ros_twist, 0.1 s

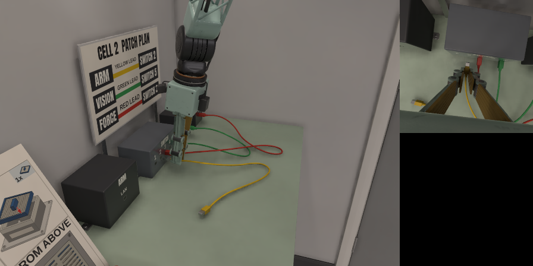R 685 -560 59, 17 0 -98, 0 -100 0, 13. Base. Camera 367 200 525, 28 -86 -43, -95 -31 0

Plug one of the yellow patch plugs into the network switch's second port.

twist: {linear: {x: 0.053, y: -0.003, z: 0.001}, angular: {x: 0.00, y: 0.00, z: 0.00}}
gripper: {position: 0.004}
cmd_vel: {linear: {x: 0.000, y: 0.000}, angular: {z: 0.00}}
